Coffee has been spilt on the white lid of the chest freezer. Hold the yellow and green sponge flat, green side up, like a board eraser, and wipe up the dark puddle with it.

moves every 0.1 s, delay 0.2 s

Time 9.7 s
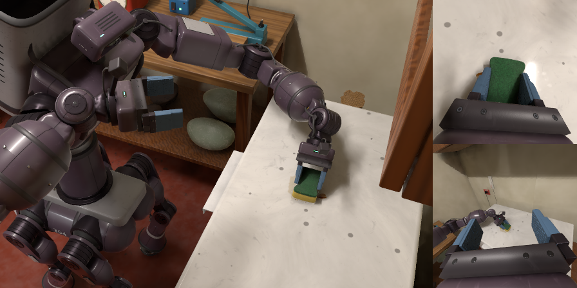C545 R481637419597507524524497403094e381665349 L564742450474567430406499535051e531712557

L522501515
L502501524
L480501525
L463502522
L457502518
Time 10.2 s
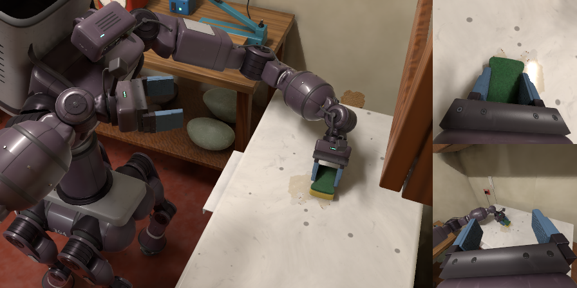C545 R481637419597507524524497403094e382665349 L572742454474567430406500535051e532711553

L456502507
L459502494
L467501477
L480501465
L500501462
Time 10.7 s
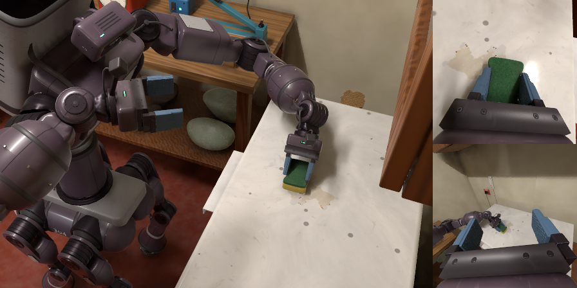C545 R481637419597507524524497403094e381665349 L553742458475567430406500534051e529713568

L518501466
L533501474
L540500479
L536494481
L527487480
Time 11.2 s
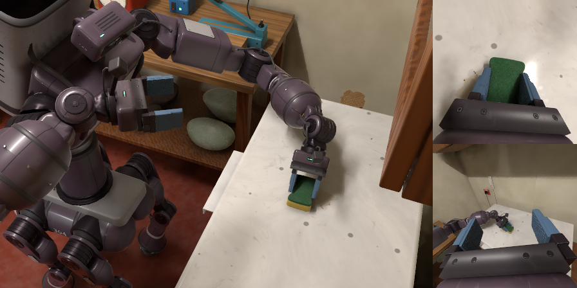C545 R481637419597507524524497403094e382665349 L559742442474567431406499535051e531713552

L513480481
L503478484500500499500
L498486491
L499495496
hold
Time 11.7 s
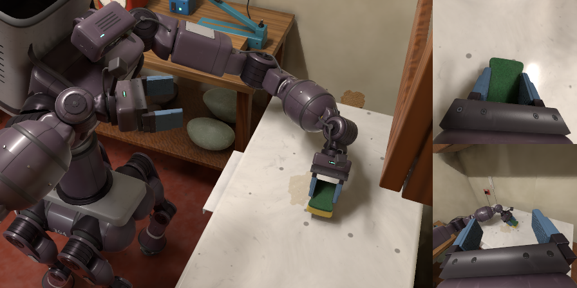C545 R481637419597507524524497403094e381665349 L568734434474567431406500535050e532707538

hold
hold
hold
hold
L488501495500502500500
